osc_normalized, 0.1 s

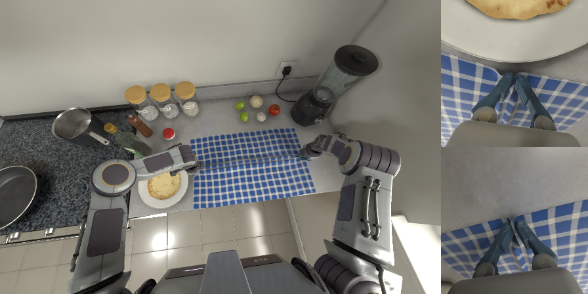R 395 -458 925, 0 0 -100, -100 -1 0, 2. L 389 100 924, 0 -1 -100, 100 0 0, 2. Base. Head -7 69. Camera 216 -7 1655, 36 -4 -93, -12 -99 0

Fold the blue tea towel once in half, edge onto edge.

[0.000, 0.000, 0.025, 0.000, 0.000, 0.000, 0.88, 0.000, 0.000, 0.031, 0.000, 0.000, 0.000, 1.00, 0.000, 0.000, 0.000, 0.000, 0.000]
